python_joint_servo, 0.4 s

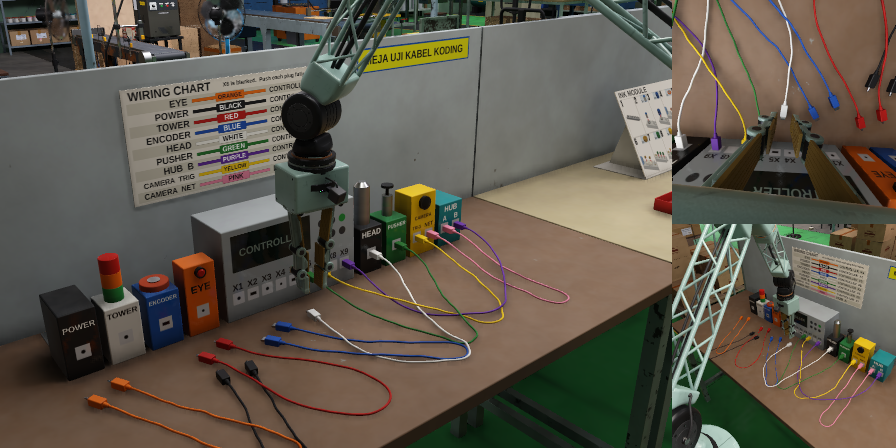R joints 67 49 98 -3 30 30, 350 -762 942, 0 -5 -100, 100 -8 0, 27. Torso joints 230. Base. Camera 1041 232 1540, -56 -74 -37, -79 61 -2
arm.servo_j([1.164, 0.853, 1.719, -0.046, 0.522, 0.522])
arm.gripper.move(0.027)
torso.move(0.230)
base.move(0.000, 0.000, 0.000)

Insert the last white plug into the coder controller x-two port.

arm.servo_j([1.157, 0.895, 1.752, -0.052, 0.448, 0.535])
